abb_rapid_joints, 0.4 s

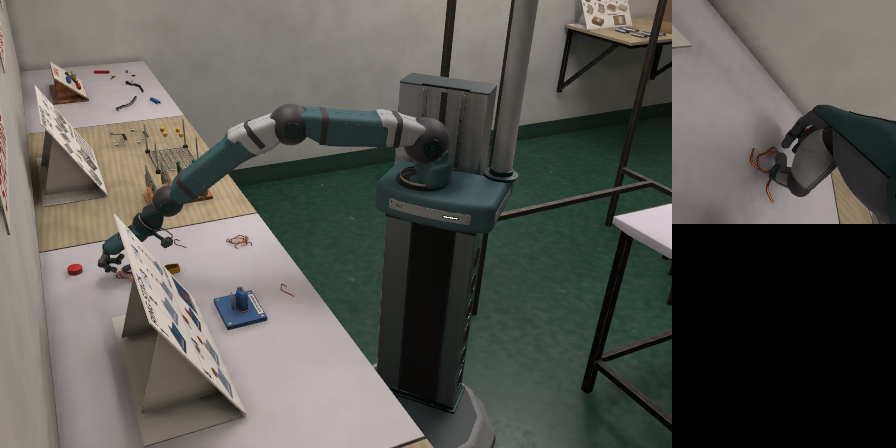R joints 57 75 53 7 -13, 491 -650 12, -4 -20 -98, 69 -72 12, 3, tips 18 34 107, 18 60 108, 7 43 74. Torso joints 705. Base. Camera 1541 435 916, -80 -37 -47, -42 91 2
MoveAbsJ [57.0,74.7,53.2,7.2,-13.4], vmax, fine, tool0;
g_MoveTo 2.8;
Set_thumb [17.7,33.9,106.6];
Set_index [18.5,60.1,107.7];
Set_middle [6.5,43.3,73.9];
Set_torso [704.9];
Set_base [0.0,0.0,0.0];

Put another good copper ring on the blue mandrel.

MoveAbsJ [56.9,76.4,52.1,6.6,-13.4], vmax, fine, tool0;
g_MoveTo 2.9;
Set_thumb [17.8,33.0,106.0];
Set_index [18.6,59.8,107.2];
Set_middle [6.5,43.3,74.0];
